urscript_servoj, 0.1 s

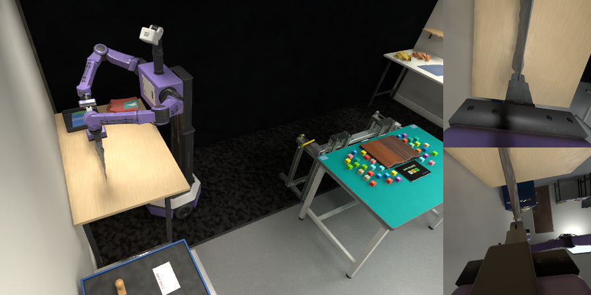R joints 116 41 53 105 15 -29 92, 516 9 1105, 12 91 -41, -99 12 -3, 2. L joints 121 51 59 86 91 99 -99, 548 276 1100, -5 -20 -98, -99 12 2, 2. Torso joints 809. Base. Camera 761 1651 2219, -47 -60 -65, -83 56 8
servoj([2.0280, 0.7074, 0.9166, 1.8341, 0.2656, -0.5117, 1.6037]) # right
rq_move(250) # right
servoj([2.1136, 0.8877, 1.0278, 1.4962, 1.5835, 1.7308, -1.7345]) # left
rq_move(250) # left
set_torso([0.809])
set_base([0.000, 0.000, 0.0000])

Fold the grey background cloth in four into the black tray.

servoj([2.0077, 0.7783, 0.9135, 1.9857, 0.2183, -0.3768, 1.4933]) # right
rq_move(255) # right
servoj([2.1354, 0.9803, 0.9977, 1.6287, 1.5598, 1.7343, -1.7041]) # left
rq_move(255) # left
